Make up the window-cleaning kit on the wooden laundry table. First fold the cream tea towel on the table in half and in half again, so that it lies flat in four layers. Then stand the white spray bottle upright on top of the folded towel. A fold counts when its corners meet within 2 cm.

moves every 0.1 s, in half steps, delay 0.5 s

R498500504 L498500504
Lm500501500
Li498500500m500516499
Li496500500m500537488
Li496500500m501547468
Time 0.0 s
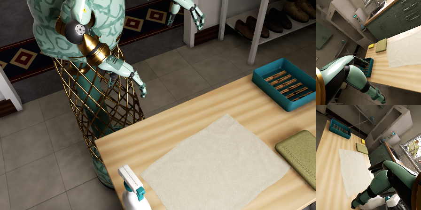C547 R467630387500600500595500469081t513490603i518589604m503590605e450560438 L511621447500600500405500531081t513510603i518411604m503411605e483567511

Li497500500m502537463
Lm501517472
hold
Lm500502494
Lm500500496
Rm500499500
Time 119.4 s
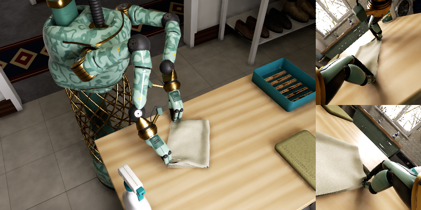C547 R491706376512599500553493415000t514536601i515542601m506537557e473627433 L500706420490599487451507587000t513468605i514457605m505462553e500647499

Rt501504499i500494498
Rt501501500i500496499m500501498
Rt500499501i499498500
Rt500498501i499500500m500501500
Rt500497502i499501501m500499502
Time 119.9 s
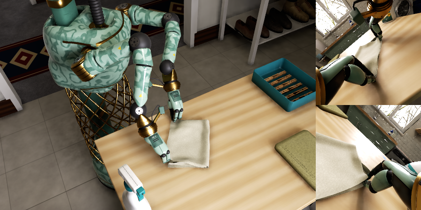C547 R490706377513599498546492411000t513537601i515544603m506537554e473628436 L500706420490599487451507587000t513468605i514457605m505462553e500647499

Rt500496502i499502501m500499503 L500504502
R500508500t500495502m500499504 L500504500
R500508496m500500504 L500504496
R500508496e497498486 L501504494
R501510494i500502501m500500503e496496481 L503504492
R501510492 L501504490
R501510490502500500500 L501504488
R501510490m500500501 L501504488
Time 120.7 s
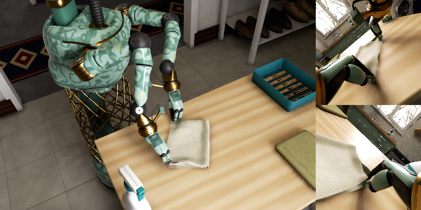C547 R490706376513599498546492412000t513535603i514545605m506537557e473628435 L500706420490599487451507587000t513468605i514457605m505462553e499648499

R499510490 L501504490
Rm500500501 L501504492
R501510494 L501504492
R501510494
hold
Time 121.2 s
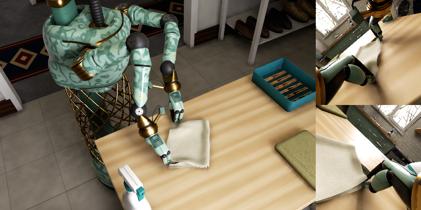C547 R491706375513599498546493411000t513533603i514547605m506537560e472626432 L500706418490599487451507587000t513468605i514457605m505462553e498648497

R498510496
hold
L498504496
L497504492
Rm500500501 L495504489
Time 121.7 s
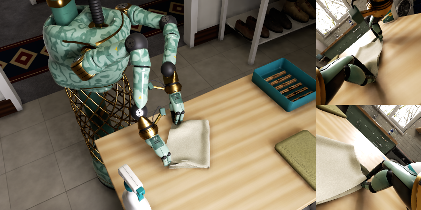C547 R491706374513599499546493411000t514532603i514547605m506537561e472626431 L501706417490599487451507587000t513468605i514457605m505462553e498649496

L495504487
L493504485
L493504485
L495504487
R493498493t499498501i500501500 L497504492
R487484489t499497501i500502500
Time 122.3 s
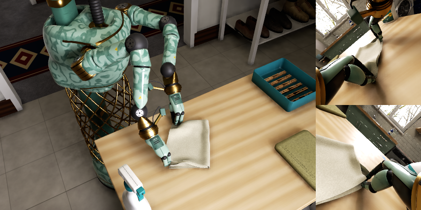C547 R491706374513599499546493411000t514532603i514547605m506537561e472626431 L500706416490599487451507587000t513468605i514457605m505462553e497649495

R485474492498490496500t499493501i499506500m499500501
R484470502497478492500t499497500i499503500
R487474513497472490500t500493500i499508500
R492482519497468490500t500498500i500502500
R496486524495466489500t500493500i500508500
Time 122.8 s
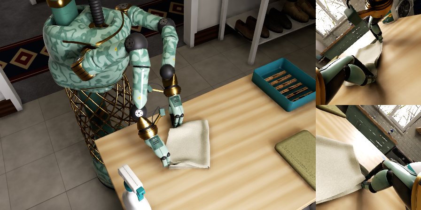C547 R489704372513599499547493412000t513530604i514548605m506537561e470624430 L500706413490599487451507587000t513468605i514457605m505462553e495649493

R498486524495464487500t500498500i500502500
R498486524497464488500t500493500i499507500e492500479
R496486524497466488500t500498500i499502500
R497490526497466488500t500493500i500507500
R501494528499466488500t500498500i500501500
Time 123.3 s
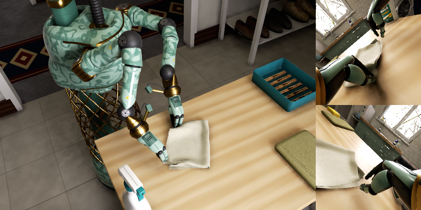C547 R488698376522597500569484429011t513523604i513556605m505537562e467620427 L500706413490599487451507587000t513468605i514457605m505462553e496649493

R505500533499466488500t500494500i500506500
R508504537499464486500t500498500i500501500
R510508539501464486500t500495500i500505500
R508508539501466486500t500498500i500501500
R508508539501466486500t500495500i500505500
